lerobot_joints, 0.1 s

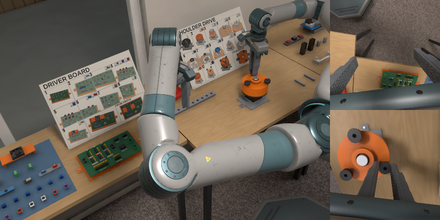R joints 84 56 -79 126 90 -97 -163, 488 -272 136, 1 0 -100, 80 -60 1, 26. L joints 122 65 -89 117 117 -109 58, 447 365 358, 0 0 -100, 0 100 0, 128. Torso joints 644. Base. Camera -48 922 1046, 51 -55 -66, -77 -63 -8
{"right_j1.pos": 83.7, "right_j2.pos": 55.7, "right_j3.pos": -79.0, "right_j4.pos": 126.1, "right_j5.pos": 89.8, "right_j6.pos": -96.5, "right_j7.pos": -162.9, "right_grip.pos": 21, "left_j1.pos": 121.9, "left_j2.pos": 64.6, "left_j3.pos": -89.1, "left_j4.pos": 117.5, "left_j5.pos": 116.9, "left_j6.pos": -109.4, "left_j7.pos": 57.7, "left_grip.pos": 100, "t1.pos": 644.1, "forward.pos": 0.0, "left.pos": 0.0, "turn_left.pos": 0.0}

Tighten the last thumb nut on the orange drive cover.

{"right_j1.pos": 83.6, "right_j2.pos": 55.7, "right_j3.pos": -78.8, "right_j4.pos": 126.1, "right_j5.pos": 89.8, "right_j6.pos": -96.9, "right_j7.pos": -142.8, "right_grip.pos": 15, "left_j1.pos": 122.0, "left_j2.pos": 64.6, "left_j3.pos": -89.0, "left_j4.pos": 117.5, "left_j5.pos": 116.9, "left_j6.pos": -109.4, "left_j7.pos": 57.7, "left_grip.pos": 100, "t1.pos": 644.1, "forward.pos": 0.3, "left.pos": 0.0, "turn_left.pos": 0.0}
